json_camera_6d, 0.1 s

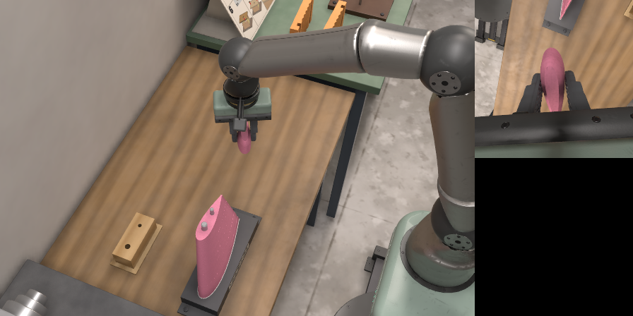R 14 -49 1172, 4 57 82, -100 6 1, 28. Base. Camera 1985, -2 -58 -81
{"arm": {"position": [0.014, -0.049, 1.172], "rotation": [0.045, 0.821, -0.568, -0.998, 0.060, 0.007], "gripper": 0.028}, "base": [0.000, 0.000, 0.000]}

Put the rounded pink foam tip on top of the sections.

{"arm": {"position": [0.004, -0.034, 1.147], "rotation": [-0.094, 0.819, -0.566, -0.994, -0.048, 0.095], "gripper": 0.000}, "base": [0.000, 0.000, 0.000]}
